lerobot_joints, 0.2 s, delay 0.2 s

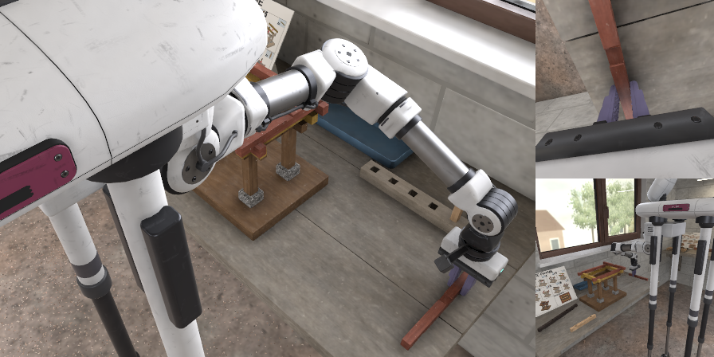R joints -7 84 115 91 97 65 -87, 650 -315 15, 0 0 -100, 0 100 0, 18. Torso joints 685. Base. Camera -30 -476 925, 48 51 -72, 72 -69 -1
{"j1.pos": -6.5, "j2.pos": 83.7, "j3.pos": 114.7, "j4.pos": 90.6, "j5.pos": 97.2, "j6.pos": 65.4, "j7.pos": -87.2, "grip.pos": 17, "t1.pos": 685.5, "forward.pos": 0.0, "left.pos": 0.0, "turn_left.pos": 0.0}

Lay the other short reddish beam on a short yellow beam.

{"j1.pos": -6.8, "j2.pos": 84.5, "j3.pos": 114.2, "j4.pos": 91.4, "j5.pos": 96.7, "j6.pos": 65.9, "j7.pos": -87.4, "grip.pos": 0, "t1.pos": 685.5, "forward.pos": 0.0, "left.pos": 0.0, "turn_left.pos": 0.0}
